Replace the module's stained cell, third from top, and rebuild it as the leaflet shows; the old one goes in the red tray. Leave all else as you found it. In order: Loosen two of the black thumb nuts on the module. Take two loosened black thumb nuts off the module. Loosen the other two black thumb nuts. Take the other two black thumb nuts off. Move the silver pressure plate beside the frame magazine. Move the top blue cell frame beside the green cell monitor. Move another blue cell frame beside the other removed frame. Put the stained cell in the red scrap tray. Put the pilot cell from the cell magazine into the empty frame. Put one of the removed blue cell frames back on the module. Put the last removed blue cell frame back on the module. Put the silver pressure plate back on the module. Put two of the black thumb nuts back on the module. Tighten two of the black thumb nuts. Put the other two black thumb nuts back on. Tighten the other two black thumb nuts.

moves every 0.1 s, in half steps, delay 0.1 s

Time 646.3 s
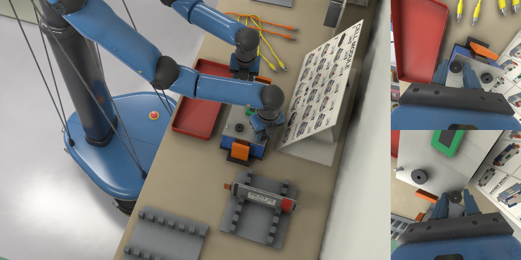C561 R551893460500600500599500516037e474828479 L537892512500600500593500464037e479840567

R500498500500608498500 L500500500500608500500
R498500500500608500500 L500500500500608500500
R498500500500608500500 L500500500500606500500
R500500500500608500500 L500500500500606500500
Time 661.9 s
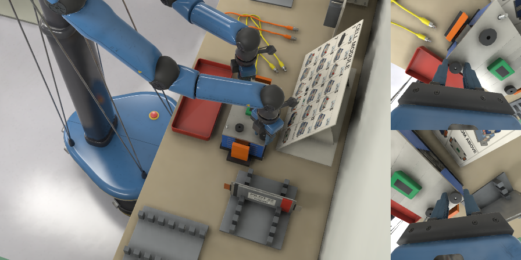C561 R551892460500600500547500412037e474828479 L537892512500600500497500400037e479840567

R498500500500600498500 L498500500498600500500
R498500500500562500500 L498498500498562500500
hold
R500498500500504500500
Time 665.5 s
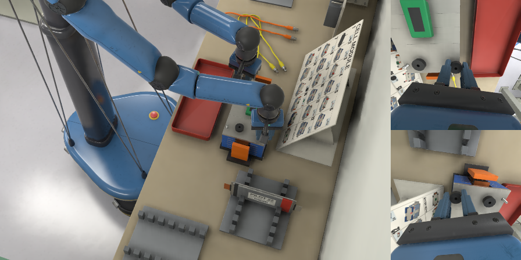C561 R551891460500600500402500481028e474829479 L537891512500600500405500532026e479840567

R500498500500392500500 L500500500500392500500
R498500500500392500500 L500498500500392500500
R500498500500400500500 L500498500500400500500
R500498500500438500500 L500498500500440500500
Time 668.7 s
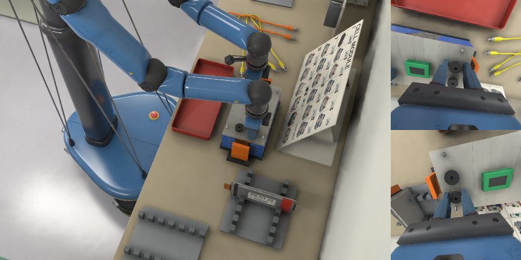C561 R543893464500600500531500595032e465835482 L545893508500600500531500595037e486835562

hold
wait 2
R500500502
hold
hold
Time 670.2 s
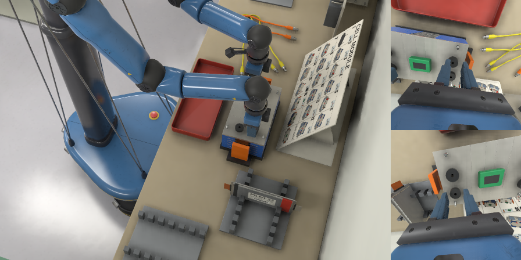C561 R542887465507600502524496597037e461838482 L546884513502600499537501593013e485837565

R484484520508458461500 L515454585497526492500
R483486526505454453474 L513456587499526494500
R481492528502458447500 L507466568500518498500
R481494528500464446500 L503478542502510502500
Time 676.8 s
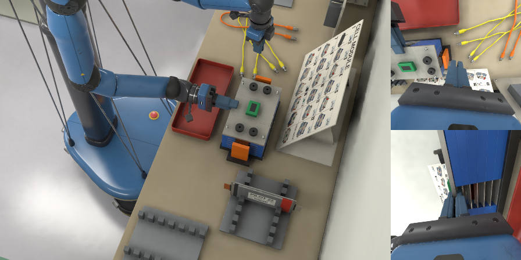C561 R532894490595502468499600501008e410850491 L549874533504600497555500584004e482841574

R500466500
R500462502
R500460502
R500468500
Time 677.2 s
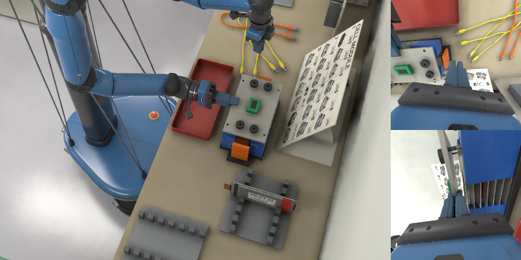C561 R532888490595501468499600500008e407849490 L549874533505600497555500584004e482841574

R498478500
R498484500
hold
R498494502497500494500
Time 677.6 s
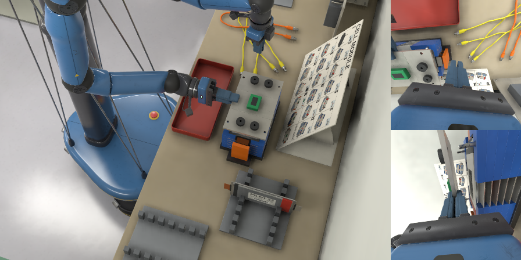C561 R532884490595501469499600500008e406849490 L549874533504600497555500584004e482841574

hold
hold
R495492487499500494500
R489494469499502494500
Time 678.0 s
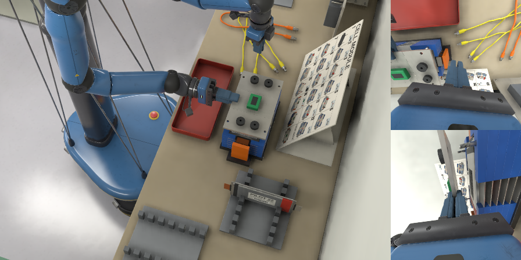C561 R532884490595500469500600500008e406849490 L549874533504600497555500584004e482841574

R480494444498504496500
R472494425498506496500
R466494411499508494500
R466494405499508494500
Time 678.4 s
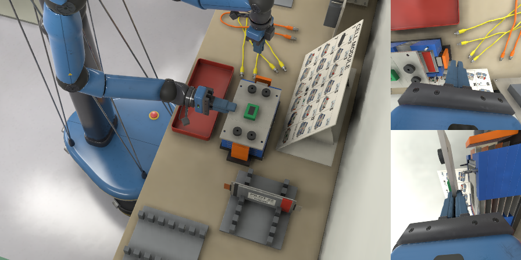C561 R527884476594499467501600499008e400848492 L549874533504600497555500584004e482841574

R468494405498508496500
R468492407498510496500
R468492411499508494500
R470494413499508494500
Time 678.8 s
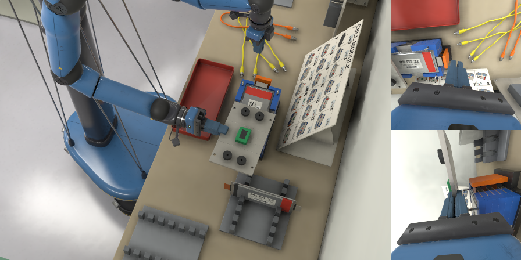C561 R520884455592499461501600500008e398848499 L549874533504600497555500584004e482841574

R470494413498508496500
R468494411498506496500
R468494409497506494500
R468492405499508494500
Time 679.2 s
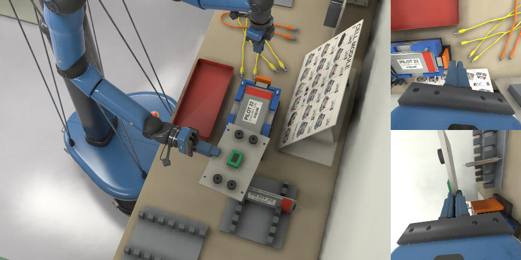C561 R513885435591499458501600500008e404848502 L549874533505600497555500584004e482841574

R468492405500508496500
R468492405498508496500
R468492405498508496500
R468492405498508496500
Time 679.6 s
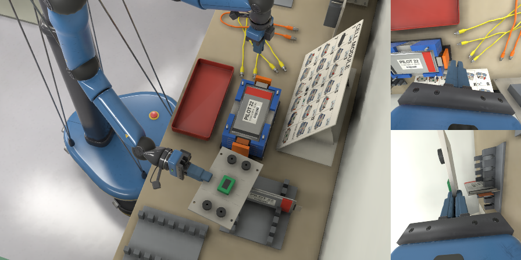C561 R506884414588499453501600500008e412850498 L549874533505600497555500584004e482841574

R466492405498508496500
R466492405498508496500
R466492407498508496500
R466492411498506496500
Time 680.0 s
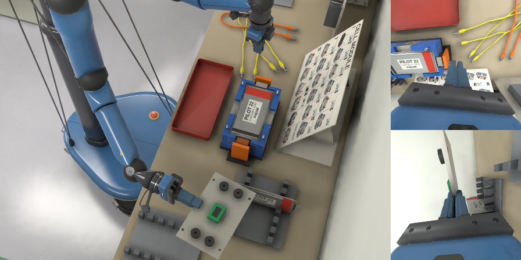C561 R499884393586499449501600499008e419850487 L549874533505600497555500584004e482841574

R458498432498506496500
R445504456
R432510485
R422512506498502496500
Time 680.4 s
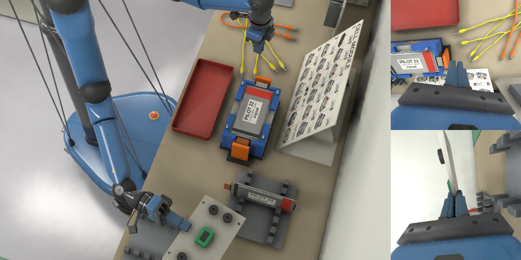C561 R489886379584499446501600500008e420849479 L549874532504600497555500584004e482841574

R420516521
R418518523
R420520523
R422522521
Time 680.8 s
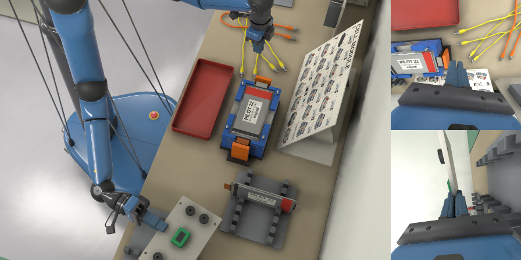C561 R471891383584499446501600500008e417849483 L549874533505600497555500584004e482841575

R428526524
R437530529
R447530532
R457528529
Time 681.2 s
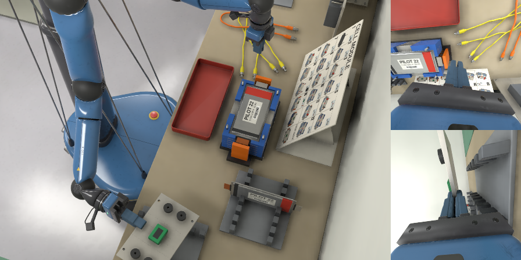C561 R455899388584499446501600500008e415849482 L549874532505600497555500584004e482841574

R472522521
R485512512
R495502507
hold
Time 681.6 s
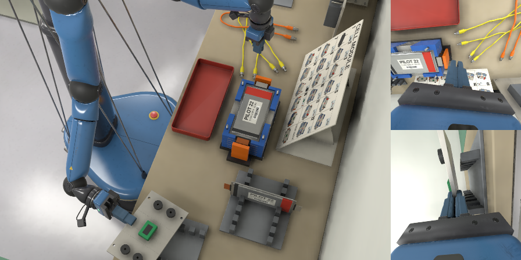C561 R450904392584499445501600500008e414849480 L549874533505600497555500584004e482841574

hold
hold
hold
R500494502497500494500
R500492504
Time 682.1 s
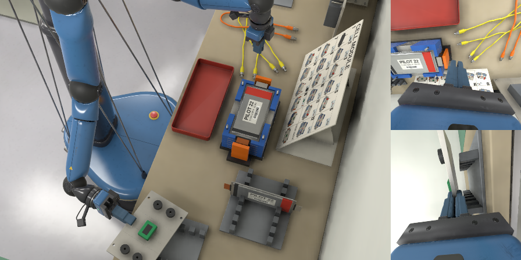C561 R450904392584498445502600500008e414849480 L549874533505600497555500584004e482841574

hold
hold
hold
hold
R498498502
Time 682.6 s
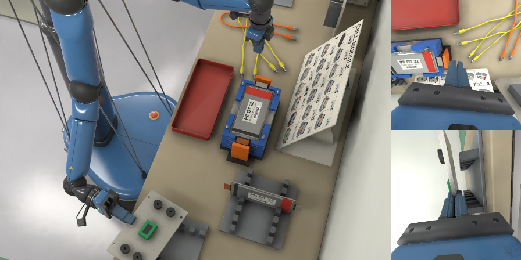C561 R450903392584498445502600500008e414849481 L549874533505600497555500584004e482841574

R498504502498500498500
R500508502
R500508502
R500506502498500498500
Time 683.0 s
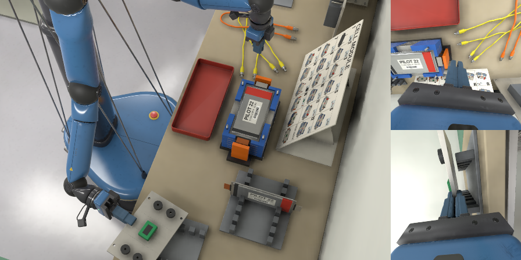C561 R450906392584499445501600500008e413849478 L549874533505600497555500584004e482841574

R498502502
R500500502
R500498502498500498500
hold
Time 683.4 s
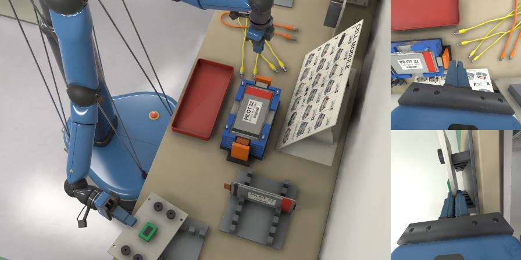C561 R450908392584500445500600500008e413849477 L549874533505600497555500584004e482841574

R498496502
R498498502500500502514
R500498502500500502510
R500500502
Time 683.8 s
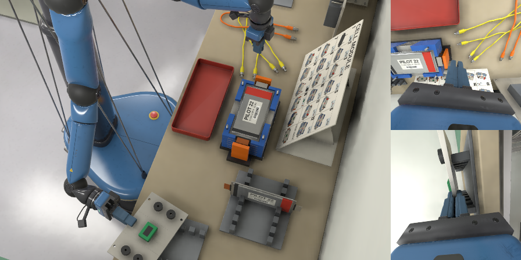C561 R450908392584501445499600501008e413849478 L549874533505600497555500584004e482841574

hold
hold
hold
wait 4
R500502498
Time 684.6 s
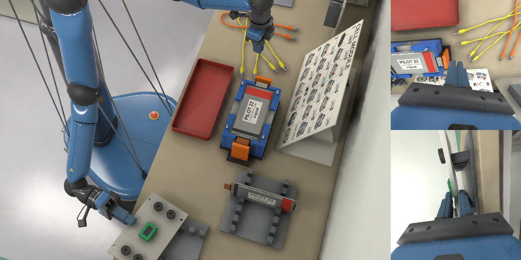C561 R450908392584501445499600500018e413849478 L549874533505600497555500584004e482841574

hold
hold
hold
R494500503
R489500507
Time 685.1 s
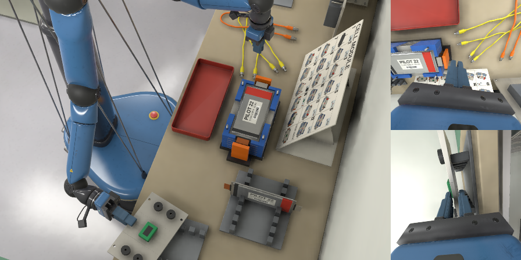C561 R450908392584501445499600500018e413849477 L549874533505600497555500584004e482841574

R481500514
R476498519
R470498521
R472494521500500496500
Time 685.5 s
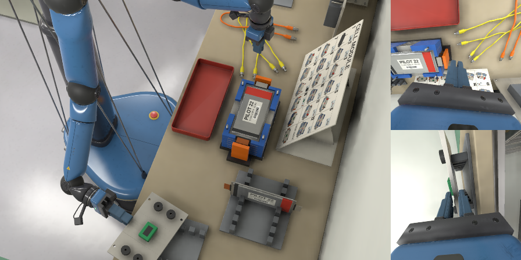C561 R445908396584501445499600500018e412849480 L549874533505600497555500584004e482841574

R492480521497500488500
R517464524496500478500
R545446529492500465500
R570432533489500457490
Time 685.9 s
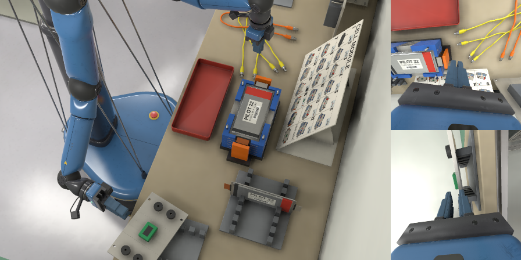C561 R445902401583489445511599498018e414850485 L549874533505600497555500584004e482841574

R583434539490500463500
R587440543489502471500
R590450547488502481500
R590460549485502492500
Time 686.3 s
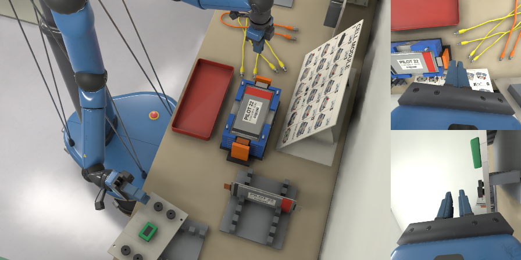C561 R464888409577464446536593489009e416850495 L549874533505600497555500584004e482841574

R592470550480506502500
R592478554475508509500
R589486561471510515500
R583494563474512517500
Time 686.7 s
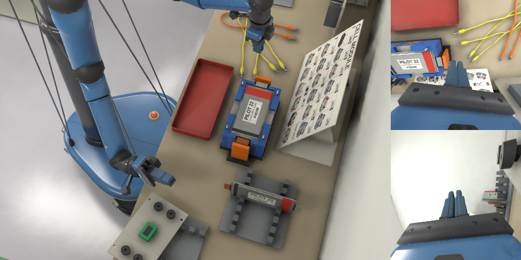C561 R484882421575458449533591473006e412850499 L549874533505600497555500584004e482841574

R574498572483506512500
R567500579
R560502588508492501500
R555504597518484500500
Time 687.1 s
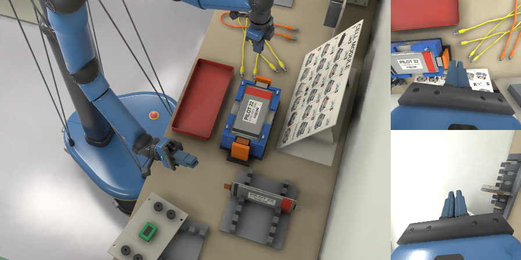C561 R500882437576458450526590464006e408849498 L549874533505600497555500584004e482841574

R549506603524478501500
R546508608527474505500
R544512610523474510500
R542518610518476514500
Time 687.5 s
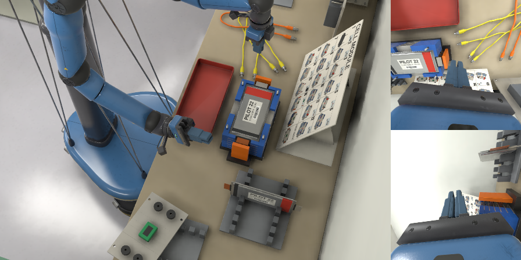C561 R510883459584469456528595485006e401849494 L549874533505600497555500584004e482841574

R540528608512480519500
R533540605509482523500
R529550597507486527500
R521552584505492528500
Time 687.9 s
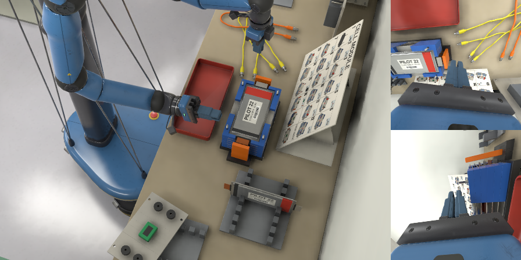C561 R518891482593486465514599497006e404849489 L549874533505600497555500584004e482841574

R516542559504494522500
R514526533502496514500
R511512511
R510504501
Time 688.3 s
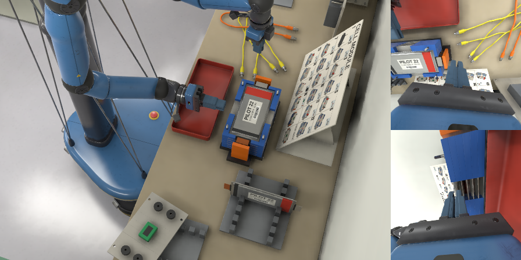C561 R522899494595500468500600500006e408849489 L549874533505600497555500584004e482841574

R508500497
R506500497
hold
hold
